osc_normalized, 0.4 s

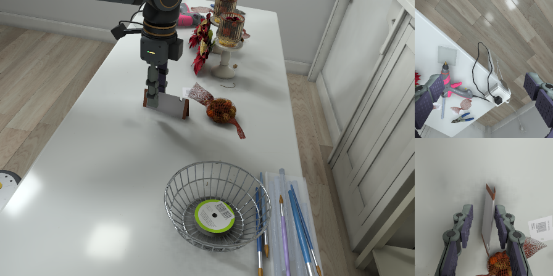R 486 -341 48, 0 -1 -100, 82 57 0, 32. L 641 217 299, 0 0 -100, 0 100 0, 106. Camera 117 -879 488, 55 53 -65, 77 -63 13

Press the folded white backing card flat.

[-0.130, -0.152, 0.041, 0.000, 0.000, 0.000, 0.40, 0.002, 0.000, -0.001, 0.000, 0.000, 0.000, -1.00]
